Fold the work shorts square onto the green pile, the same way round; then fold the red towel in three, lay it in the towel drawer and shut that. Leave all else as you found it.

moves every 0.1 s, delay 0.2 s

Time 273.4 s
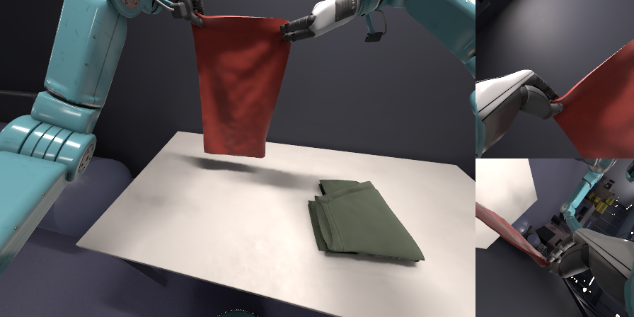C542 R532510375439528574428518434000t511540624i521552625m504556625e588517294 L475503387527564572478577440000t516459623i520444626m504444625e422544303 E500542

hold
hold
hold
hold
hold
hold
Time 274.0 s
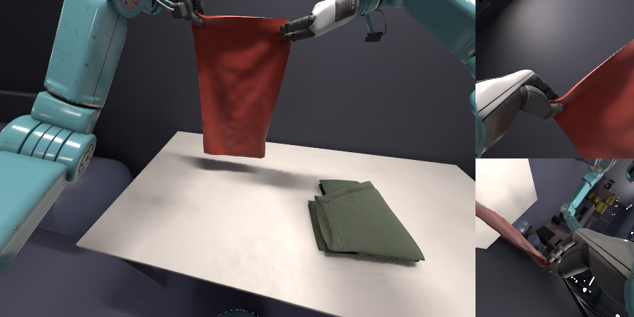C542 R532510375439528574428518434000t511540624i521552625m504556625e588517294 L475503387527564572478577440000t516459623i520444626m504444625e422544303 E500542

R501504503 L500505503
R501508506 L500511506
R501513508 L501519508
R501517508 L501523508
R502522505 L500526506
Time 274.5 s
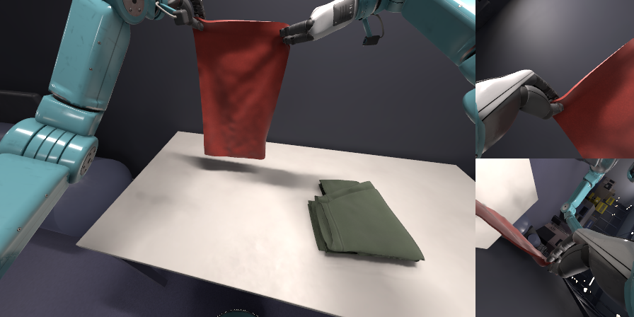C542 R532513377439528574428518434000t511540624i521552625m504556625e587519295 L475507389527564572478577440000t516459623i520444626m504444625e422547302 E500542

R501525502 L499527503499500501500
R500527497499500500500 L499529498497500501500
R499528493499499499500 L498529493496500501500
R498526488499498499500 L497526488495500501500
R497524484499498499500 L496522485494500502500e487510494
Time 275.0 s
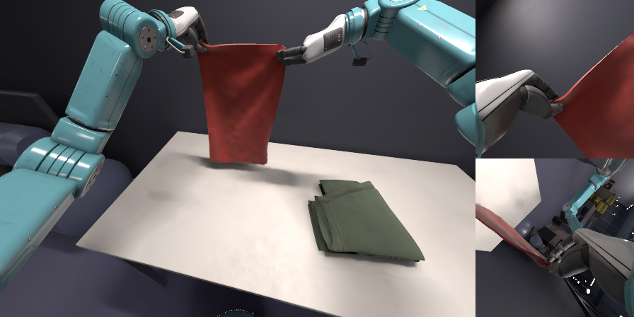C542 R532526377439528574428518433000t511540624i521552625m504556625e593526294 L475522389526567570477575437000t516459623i520444626m504444625e419556301 E500542

R497521479499498499500 L496520481494500502500e485508493
R496519476499498499500 L495519477494500502500e486509493
R496518475498498499500 L495518476493501501500
R496519476498497499500 L495518477492501501500
R496519477498497499500 L495518478492500502500
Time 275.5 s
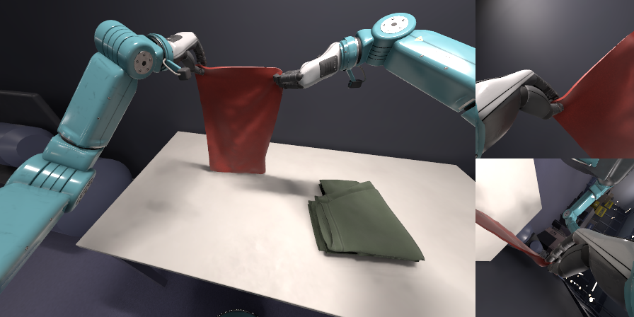C542 R530537367437531571430518430000t511540624i521552625m504556625e604532289 L473533379525574562475567430000t516459623i520444626m504444625e413562297 E500542

R495518477499497499500e514503489 L495518478492500503500
R495519477499497499500e513503489 L495518478492500502500
R495518477498497499500e511506491 L495518478491501502500
R496520478498497499500e510508492 L495519479491501502500
R496520479499497499500 L496520480492500502500
